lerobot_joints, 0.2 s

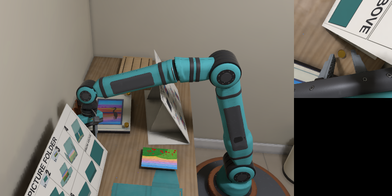R joints -49 14 95 14 71 42, 502 578 46, -17 15 -97, -2 99 16, 40. Base. Camera -342 1015 1001, 59 -53 -61, -65 -76 4
{"j1.pos": -48.6, "j2.pos": 14.2, "j3.pos": 95.2, "j4.pos": 14.0, "j5.pos": 70.9, "j6.pos": 41.9, "grip.pos": 36, "forward.pos": 0.0, "left.pos": 0.0, "turn_left.pos": 0.0}

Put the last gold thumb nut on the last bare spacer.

{"j1.pos": -48.4, "j2.pos": 14.8, "j3.pos": 96.9, "j4.pos": 14.2, "j5.pos": 68.6, "j6.pos": 41.1, "grip.pos": 36, "forward.pos": 0.1, "left.pos": -0.1, "turn_left.pos": 0.0}
